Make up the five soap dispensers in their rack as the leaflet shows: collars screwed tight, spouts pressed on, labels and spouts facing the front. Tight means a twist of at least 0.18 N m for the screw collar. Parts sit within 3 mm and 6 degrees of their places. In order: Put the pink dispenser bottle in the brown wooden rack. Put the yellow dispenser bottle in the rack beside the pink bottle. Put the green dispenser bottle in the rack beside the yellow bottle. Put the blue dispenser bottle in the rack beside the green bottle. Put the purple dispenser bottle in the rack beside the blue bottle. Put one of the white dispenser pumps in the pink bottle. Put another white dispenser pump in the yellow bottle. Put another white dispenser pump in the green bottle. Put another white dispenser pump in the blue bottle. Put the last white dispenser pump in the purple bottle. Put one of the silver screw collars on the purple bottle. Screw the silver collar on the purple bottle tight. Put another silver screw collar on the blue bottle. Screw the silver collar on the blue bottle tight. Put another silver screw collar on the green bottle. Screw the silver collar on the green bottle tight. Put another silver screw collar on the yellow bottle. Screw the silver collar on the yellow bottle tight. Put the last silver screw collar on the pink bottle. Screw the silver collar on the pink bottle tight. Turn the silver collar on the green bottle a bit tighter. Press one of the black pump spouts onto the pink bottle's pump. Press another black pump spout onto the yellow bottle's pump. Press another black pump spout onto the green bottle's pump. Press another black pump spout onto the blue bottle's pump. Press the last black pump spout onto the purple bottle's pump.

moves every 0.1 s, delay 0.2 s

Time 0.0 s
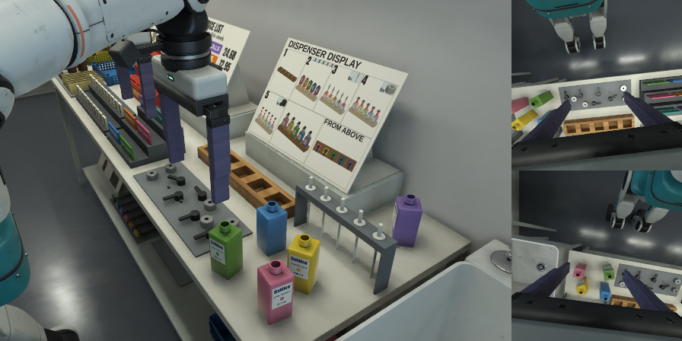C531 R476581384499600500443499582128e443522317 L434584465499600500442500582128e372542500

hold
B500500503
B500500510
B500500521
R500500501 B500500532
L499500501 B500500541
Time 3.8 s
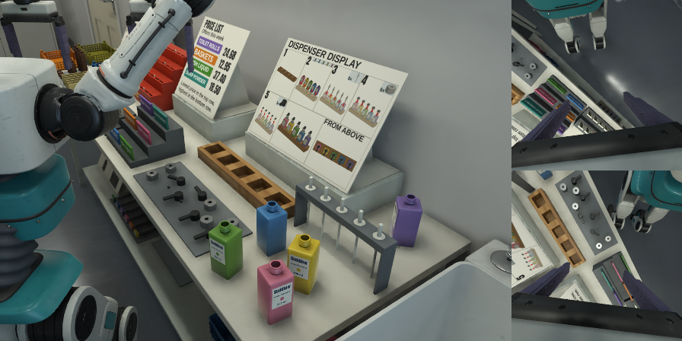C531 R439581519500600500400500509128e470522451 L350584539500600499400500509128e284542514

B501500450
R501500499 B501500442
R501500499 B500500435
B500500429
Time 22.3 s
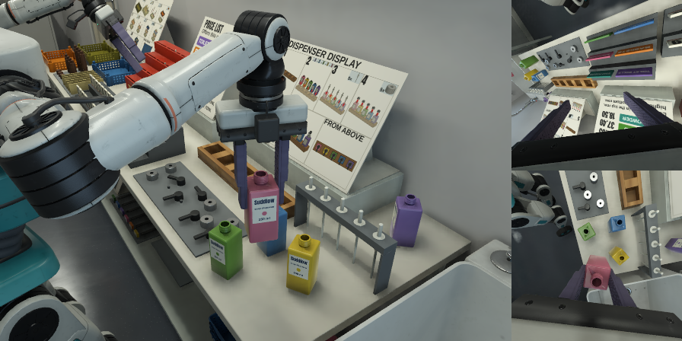C531 R500597395501600500598499517049e457549339 L412589560558578478467548582128e303559554

R492500539501511500500
R492500539500511500500
R491501540500511500500
R492501541501510500500
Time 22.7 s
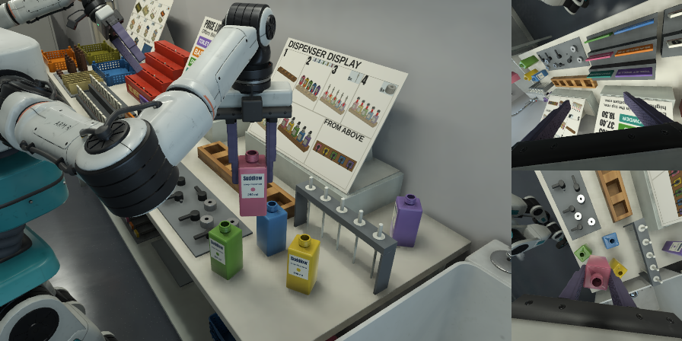C531 R496597413501600500600499500049e470558351 L412589560558578478467548582128e303559554

R492500541500510500500
R491500540500511500500e518495533
R490499542501512500500e516493533
R491501541501511500500e514494533
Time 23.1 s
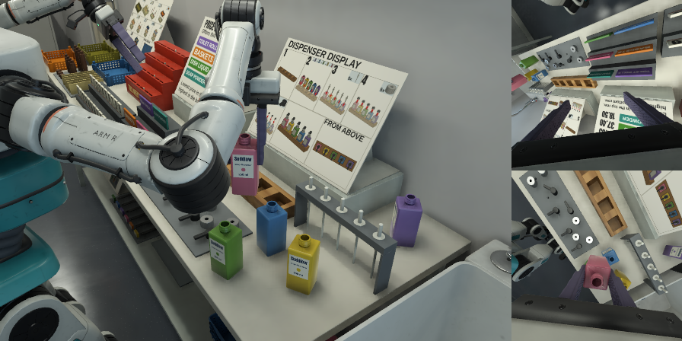C531 R492597433501600500598499482049e481564367 L412589560558578478467548582128e303559554

R492502540501510500500e511492532 Le500500499
R491502540501510500500e508488532
R491502540501510500500e507488532
R491503540500510500500e505486532 Le500502500
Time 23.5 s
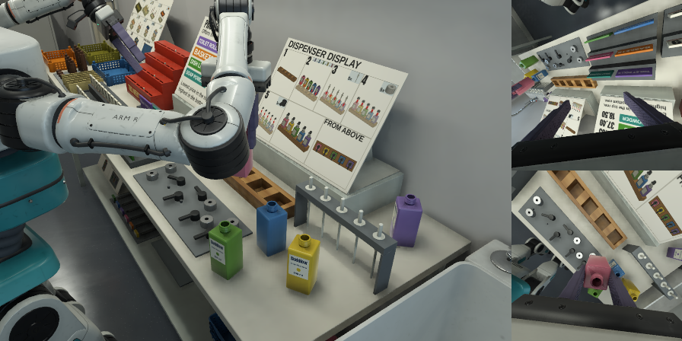C531 R488598449501600500595499468049e486560383 L412589560558578478467548582128e303559554

R490505539500509500500e503487533
R490504540501509499500e501488532
R490504539501509499500e499489533
R490505538501509500500e498494534
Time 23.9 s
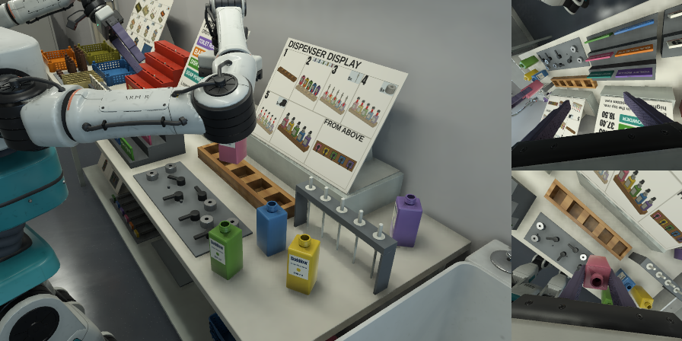C531 R484600467501600499589499454049e488554398 L412589560558578478467548582128e303559554

R490506539501509500500
R490507539501509499500
R489507539501509499500
R489506539501509500500
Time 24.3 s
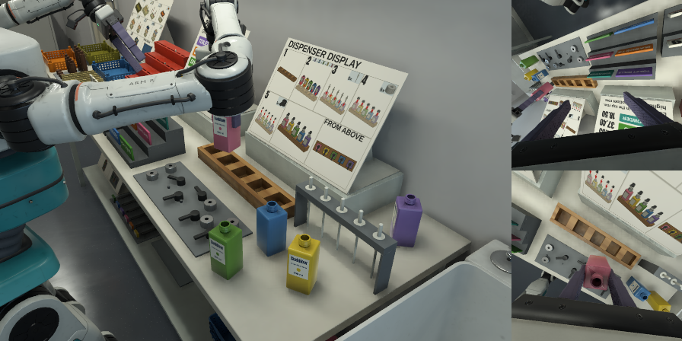C531 R480602484501600499581499441049e486552414 L412589560558578478467548582128e303559554

R489506539501509500500
R489507539501509499500
R489507538501509499500
R489507538501508500500
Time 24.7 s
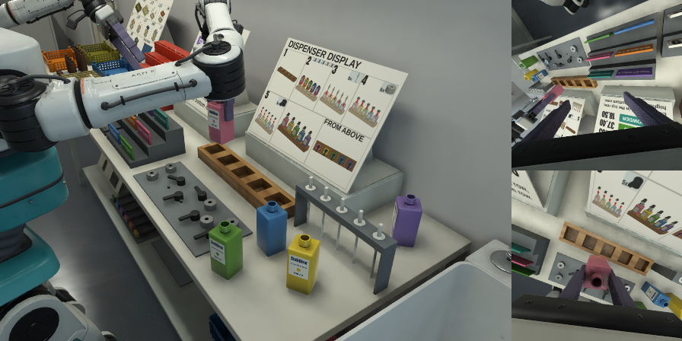C531 R474605502501600499572499430049e481552431 L412589560558578478467548582128e303559554

R489508538501508500500
R490510538501509499500
R491514536501508499500
R494523528501506499500
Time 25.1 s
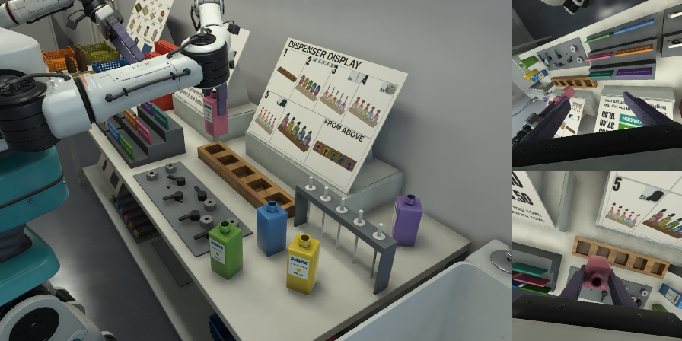C531 R469609519501600499562499421049e471553447 L412589560558578478467548582128e303559554

R496530519501504500500
R499531509501502500500
R500526502
R500518499
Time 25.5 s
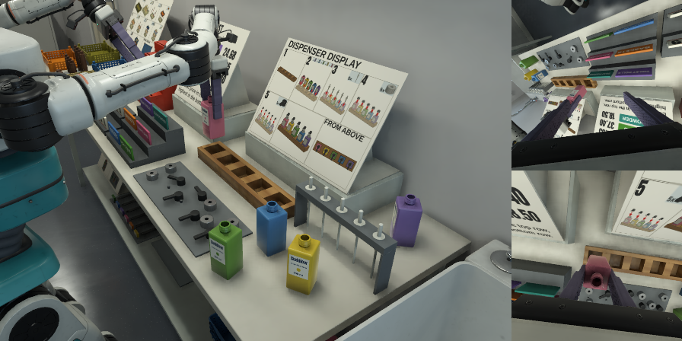C531 R467620530501600499555499416049e464559455 L412589560558578478467548582128e303559554

R500512499
R500506500
hold
hold
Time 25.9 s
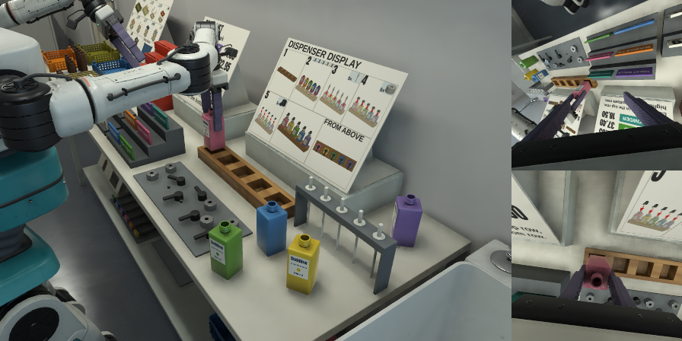C531 R467627530502600500555499416049e465562455 L412589560558578478468548582128e303559554

hold
R500501501
R500502502
R499504501
R499505500
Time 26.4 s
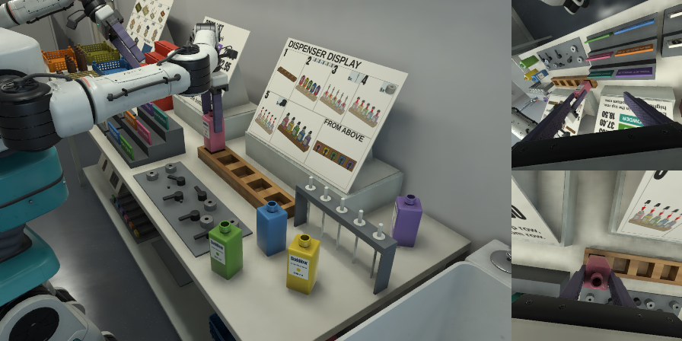C531 R467628530501600500555499416049e464562455 L412589560558578478468548582128e303559554

R500505500
R500504500
R500504500
R500504500
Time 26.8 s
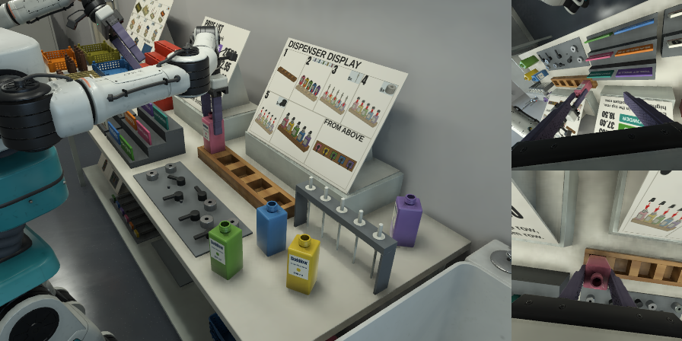C531 R467630530502600500555499416049e464563455 L412589560558578478468548582128e303559554

R500504500
R500505500
R500505500
R500504500
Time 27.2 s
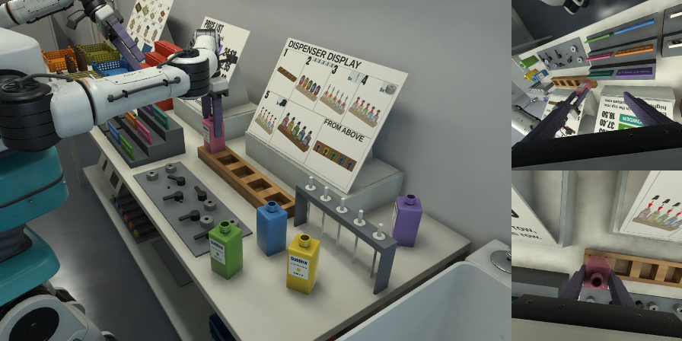C531 R467632530502600500555499416049e464564455 L412589560558578478468548582128e303559554

R500504500
R500505500
R500505500
R500504500
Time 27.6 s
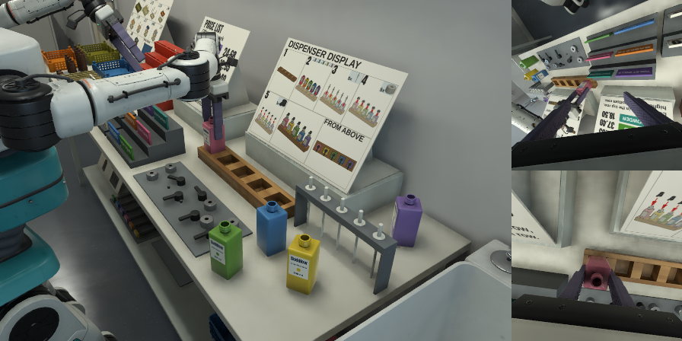C531 R467634530502600500555499416049e464565455 L412589560558578478468548582128e303559554

R500503500
R500503500
R500502500
R500501500
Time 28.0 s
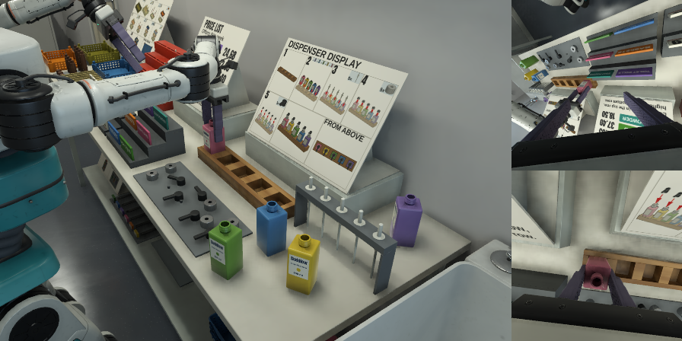C531 R467636530502600500555499416049e464566455 L412589560558578478468548582128e303559554

R500501500
R500502500
R500502500
R500503500
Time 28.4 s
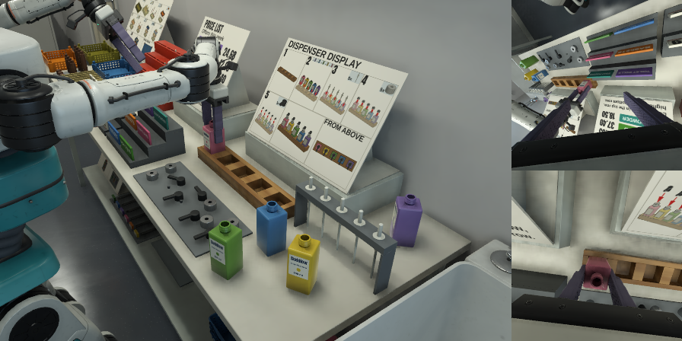C531 R467636530501600500555499416049e464566455 L412589559558578478468548582128e303559554

hold
hold
R500500500
hold
hold
hold
R500500500500500500521
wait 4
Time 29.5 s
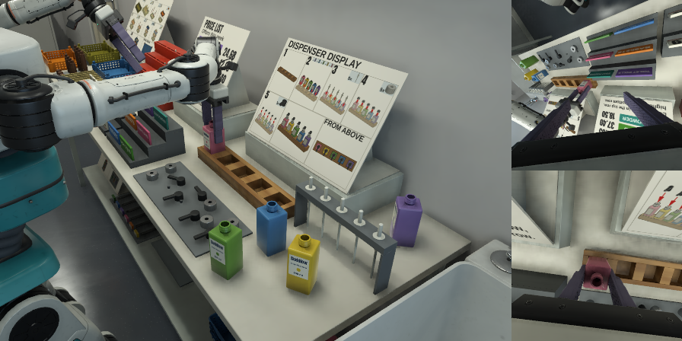C531 R467636530501600500555499416049e464566455 L412589560558578478468548582128e303559554

hold
hold
hold
R500494500
R500485500
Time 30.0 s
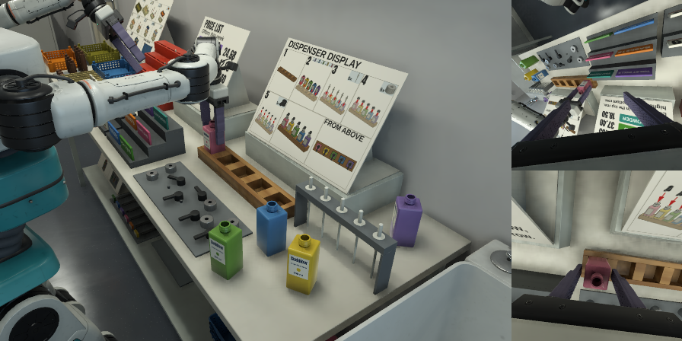C531 R467636530501600500555499416070e464566455 L412589560558578478468548582128e303559554

R500472500
R500462500
R501457498
R503458494499499500505
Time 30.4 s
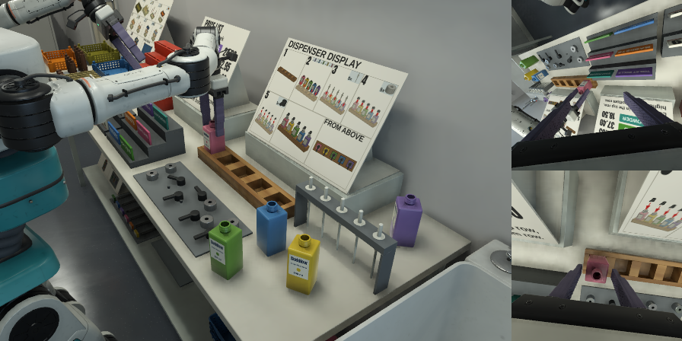C531 R467625530502600500555499416070e465561455 L412589560558578478468548582128e303559554

R508469480499498500500
R513483466500496500500
R517494459500495501500
R518500457499495501500
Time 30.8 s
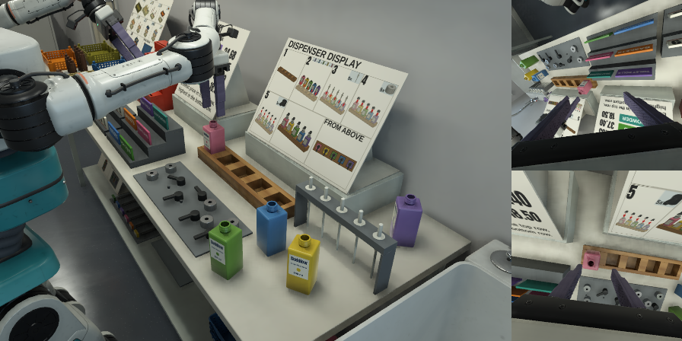C531 R470611522502600500558499418075e471554447 L411589560558578477468548582128e303560554

R518502457499495501500
R517502456499494501504
R517502456499494500500
R518502457499495500503
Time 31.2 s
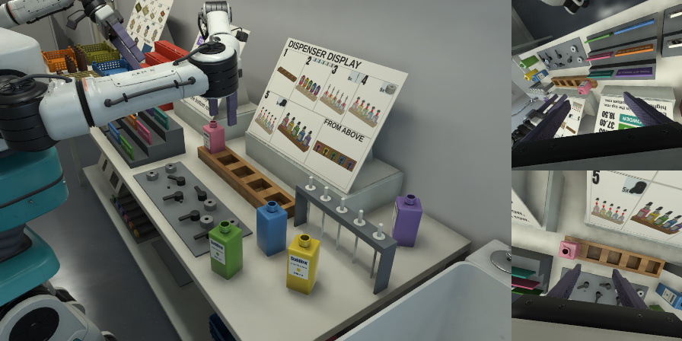C531 R478611503501600500564499423079e482555429 L412589560558578477468548582128e303560554

R518501457499495501500
R518501456499495501500
R518501456499495500500
R518501457499495500504
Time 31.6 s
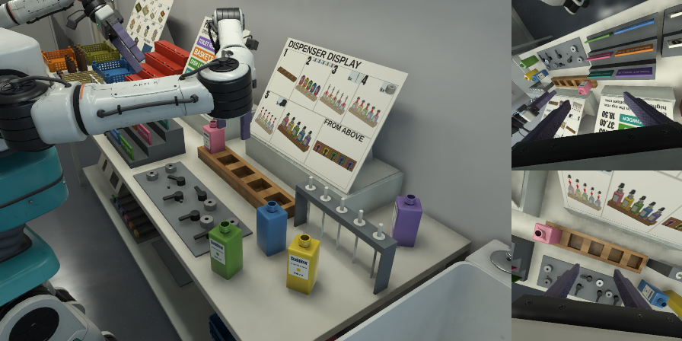C531 R486612483501600500570499429082e487557409 L412589560558578477468548582128e303560554

R518501457499495501500
R518502457499495501500
R518502458500495500500
R518501458500495500503
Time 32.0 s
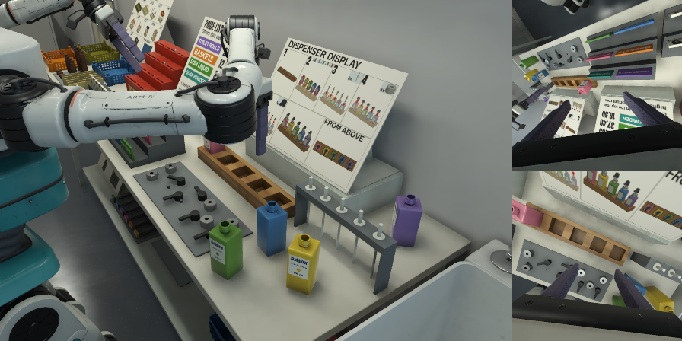C531 R494612464501600500576499435086e487558391 L412589560558578477468548582128e303560554

R518501457499495500500
R518501457499495500500
R518500457499495500500
R517500457499496500500
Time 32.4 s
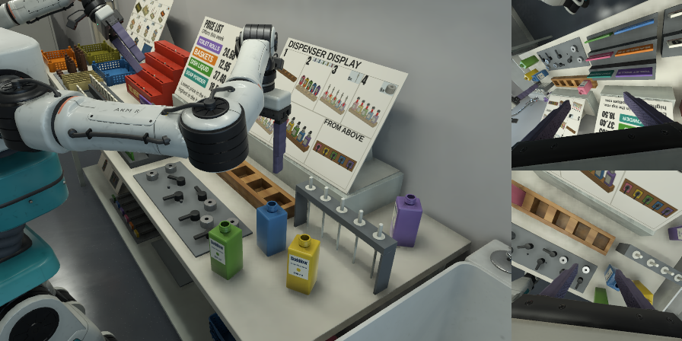C531 R502613445501600500581499441089e484560374 L412589560558578477468548582128e303560554

R517500457500496500500
R518500457500496500500
R519499457499496500500
R519499458499496500500
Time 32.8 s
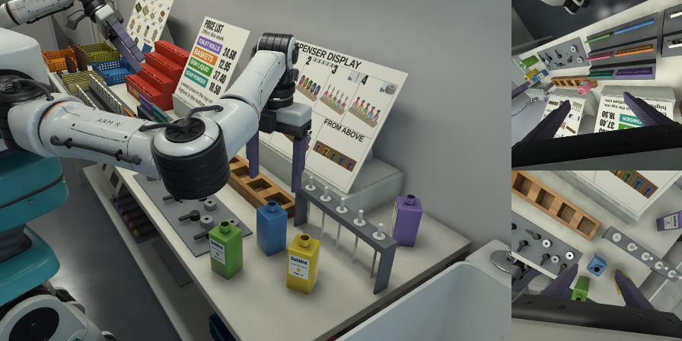C531 R510613425501600501585499447089e477561360 L412589560558578477468548582128e303560554

R518500458500496500500
R517502458500496500500
R514510466499497500500
R510518477499498500500
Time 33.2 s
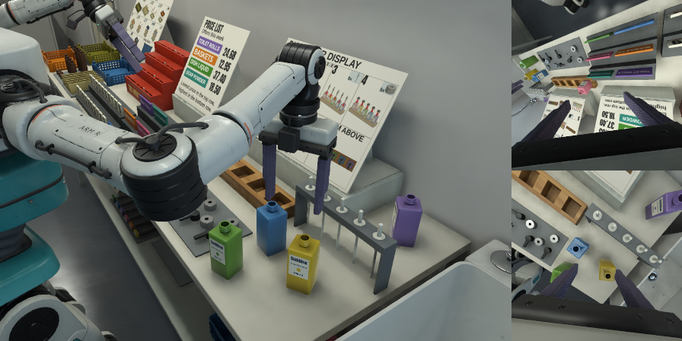C531 R518613406501600501588500452089e471561351 L412589560558578477468548582128e303560554

R505518488
R502514496
R500508500500499499500
hold
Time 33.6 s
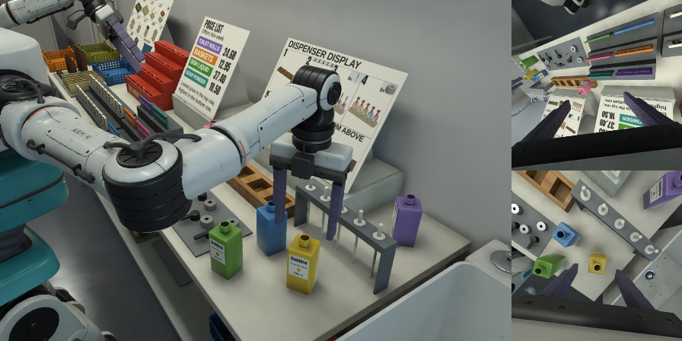C531 R521620400500600500589500454089e468561348 L412589560558578478468548582128e303560554

R500500500
hold
R500500500500501500503
R500502500
R500505500
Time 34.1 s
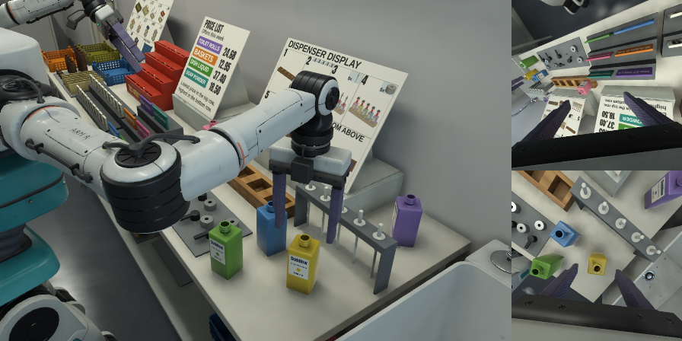C531 R521621400501600500589499455089e468561348 L412589560558578478468548582128e303559554

R500506500
R500506500500500500496
R500505501
R500505501500500500493
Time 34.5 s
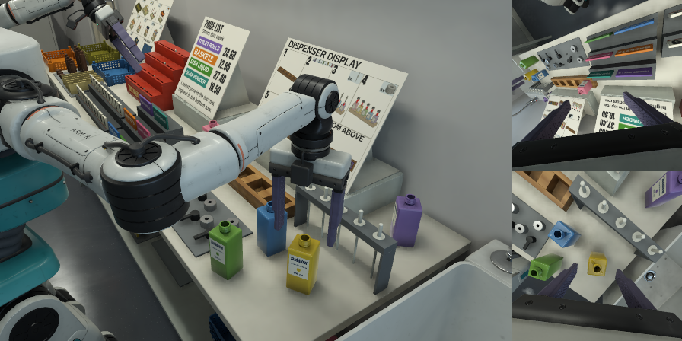C531 R521623400501600500589499454092e468561348 L412589560558578478468548582128e303559554

R500506500
R501506500
R501505500
R500505500
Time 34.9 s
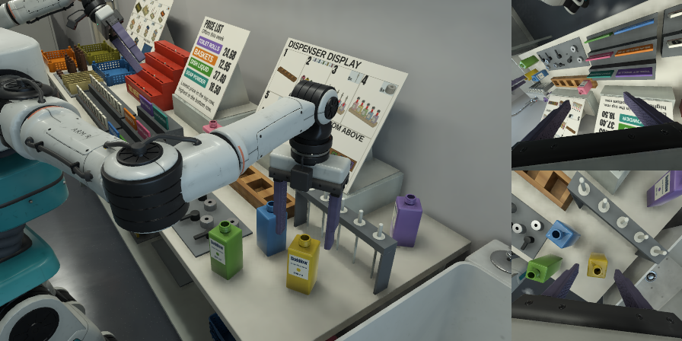C531 R521625400501600500589499454085e468561348 L412589560558578478468548582128e303559554

R500506500
R500506500
R501505500
R500505500500500500497
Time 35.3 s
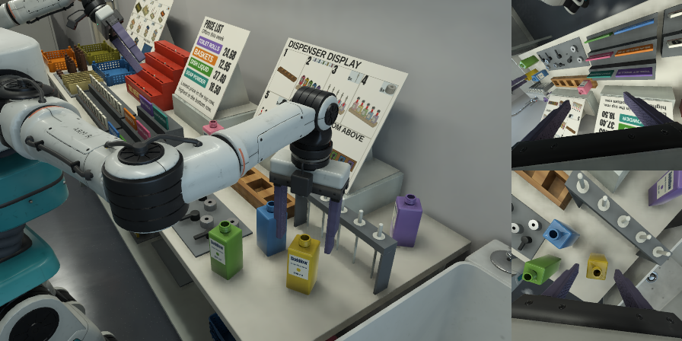C531 R521628400501600500589499454085e468561348 L412589560558578478468548582128e303559554

R500506500500500500507
R500506500
R500505500
R500505500
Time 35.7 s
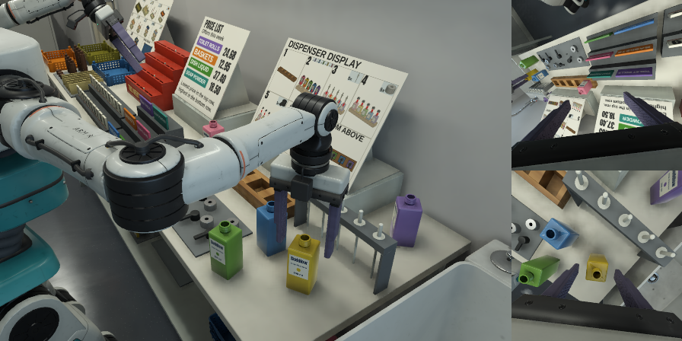C531 R521630400501600500589499454083e468561348 L412589560558578478468548582128e303559554

R500506500
R500506500
R500505500
R500505500500500500503
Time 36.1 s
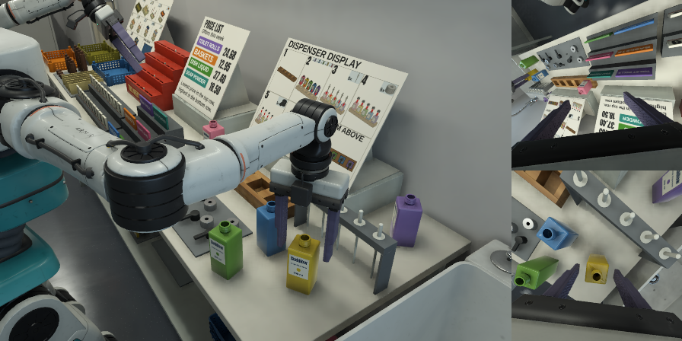C531 R521633400501600500589499454082e468561348 L412589560558578478468548582128e303559554

R500505500
R500505500500500500495
R500506500
R500506500
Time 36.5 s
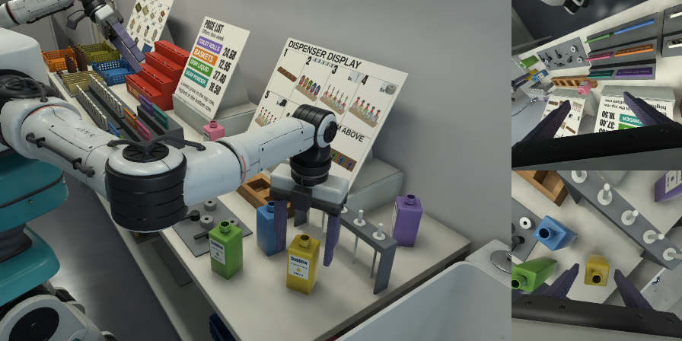C531 R521635400501600500589499454085e468561348 L412589560558578478468548582128e303559554

R500505500501500500505
hold
R500500500500500500500
hold
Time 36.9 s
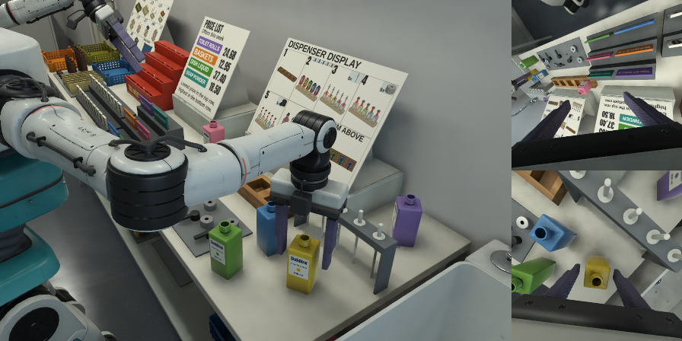C531 R521637400501600500589500454080e468561348 L412589560558578478468548582128e303559554

R501500500
hold
R500500500
hold
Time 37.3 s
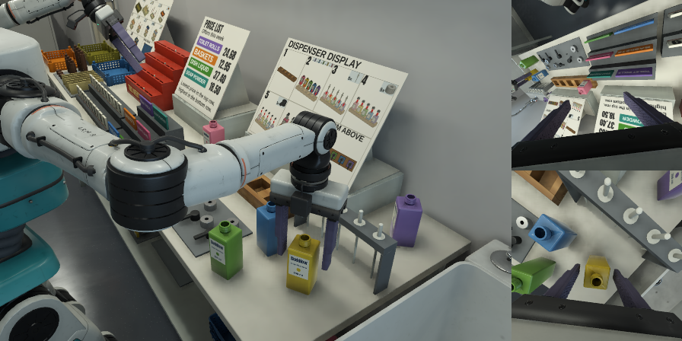C531 R522637400501600500589499454080e468561348 L412589560558578478468548582128e303559554

hold
R500500500500500500460
R500500500500500500460
R500500500500500500460
hold
R500500500500500500460
R500500500500500500490
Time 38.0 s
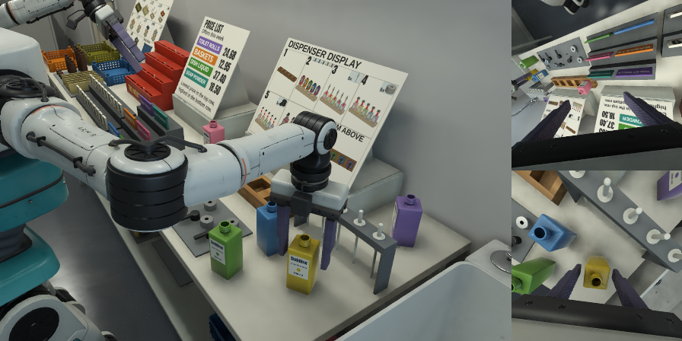C531 R522637400501600500589499454053e468561348 L412589560558578478468548582128e303559554

R500500500500500500490
R500500500500500500490
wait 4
R500494500
R500487500
R500479500
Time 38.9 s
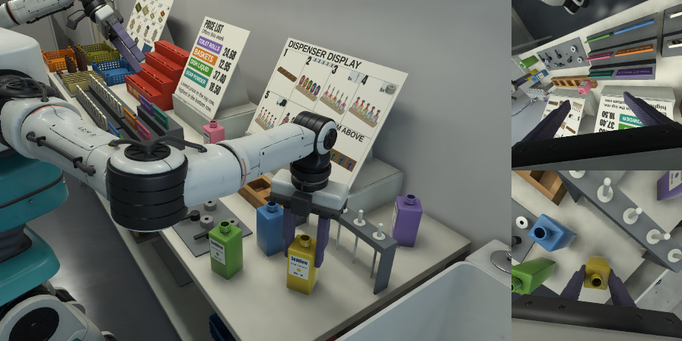C531 R522636400501600500589499454049e468561348 L412589560558578478468548582128e303559554

R500472500
R499465500
R500460500
R500458500
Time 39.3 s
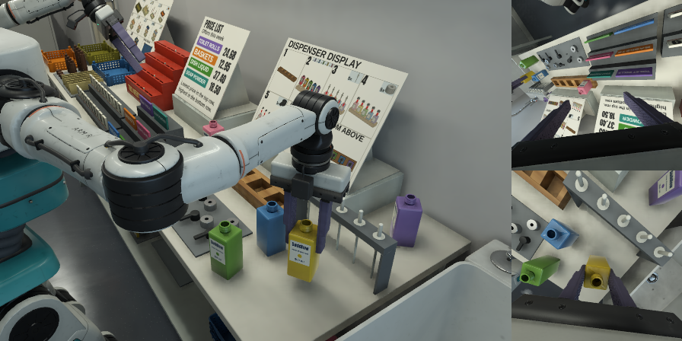C531 R522624400501600500589499454049e468561347 L412589560558578478468548582128e303559554

R500458501
R498460506
R495464513499502500500
R491474524499504500500
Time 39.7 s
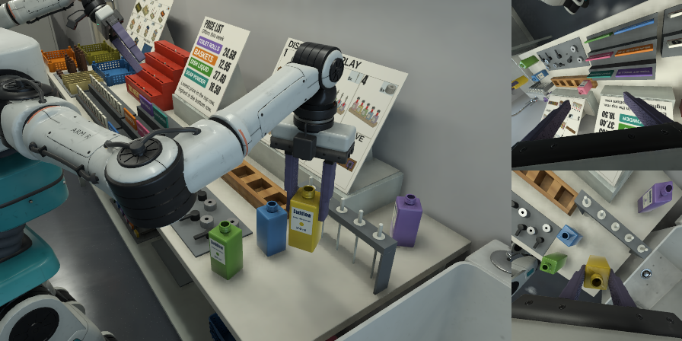C531 R521603402501600500589499454049e470560350 L412589560558578478468548582128e303559554

R487484533500505500500
R484493537500505500500
R484498539500505501500
R484500539500506501500
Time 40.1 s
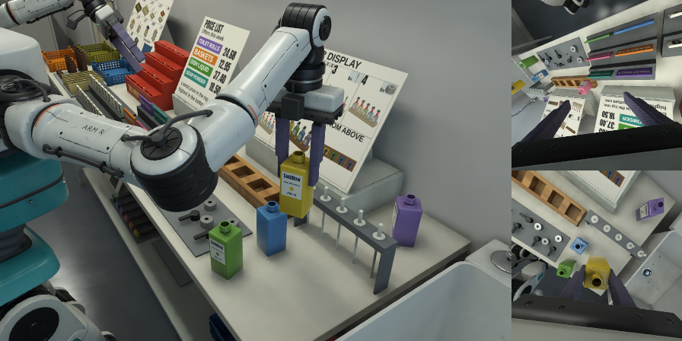C531 R516597414501600500585499448049e476560358 L412589560558578478467548582128e303559554

R485501539501506500500e510496522
R484500539501505500500
R484500539501505500500
R484502540500505500500
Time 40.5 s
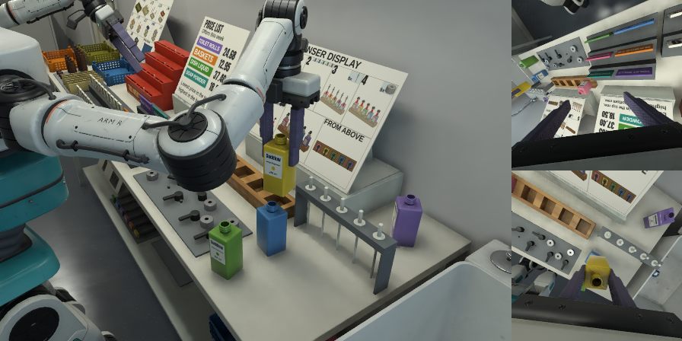C531 R508597434501600500580499440049e482559369 L412589560558578478467548582128e303559554

R485503540500505500500
R485503540501505500500
R485504539501505500500e506495528
R485505538500505500500e505491530
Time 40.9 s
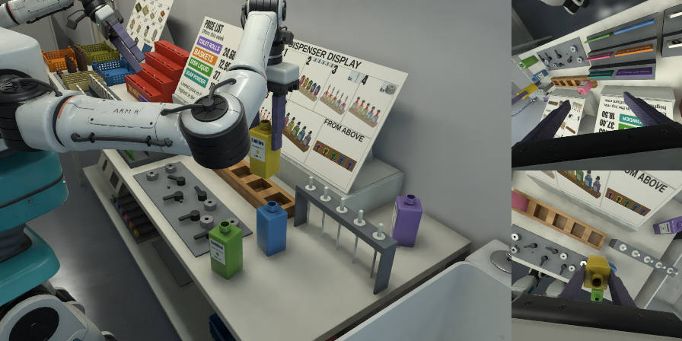C531 R501599452501600500575499434049e486559382 L412589560558578478467548582128e303559554

R486505539501505500500e504494531
R485507539501505500500e502498531
R485508538500505500500
R486507538500505500500
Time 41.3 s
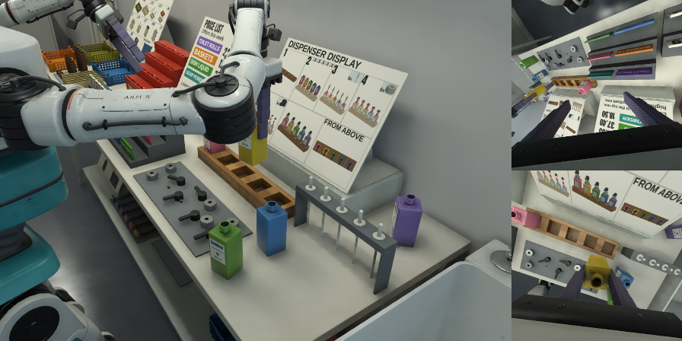C531 R495601467501600499570499428049e488556396 L412589560558578478467548582128e303560554

R486508538501505500500
R486510538501504499500
R486509539501504499500
R486509539501505500500
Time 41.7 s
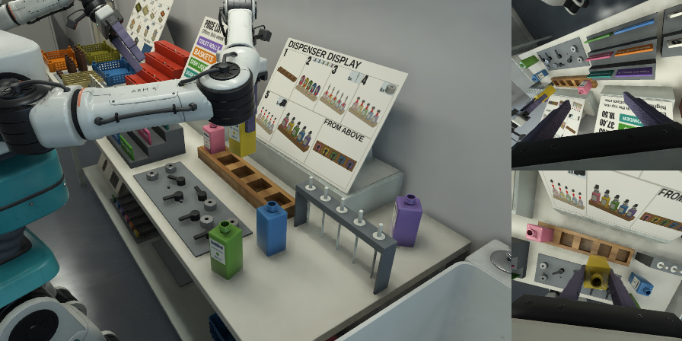C531 R489605484501600499564499424049e487557412 L412589560558578478467548582128e304560554

R487510539501505500500
R487511539500504500500
R486513538500504500500
R488519533501504499500
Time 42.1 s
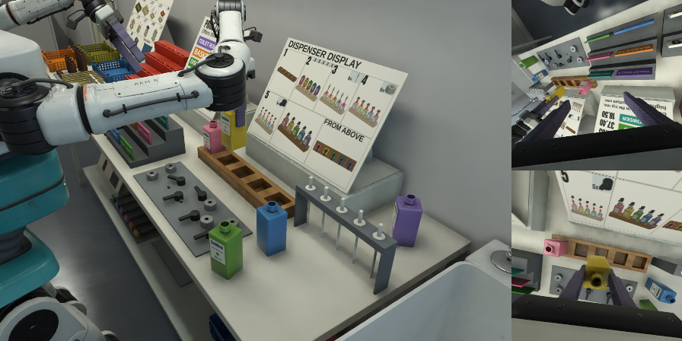C531 R482609502500600499559499419049e482557429 L412589560558578478467548582128e304560554

R491526525501503499500
R495528514
R498526505
R500519500
